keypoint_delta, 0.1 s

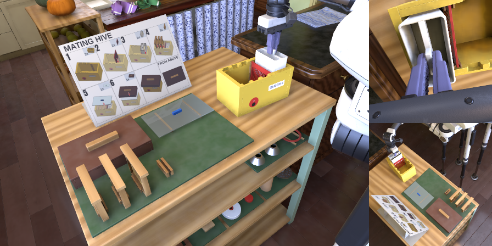R 270 416 861, 0 100 0, -90 0 -44, 8. Base. Camera 594, -6 64 76, 100 9 0

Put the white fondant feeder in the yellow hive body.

R501527500492500496506500503 B500500500
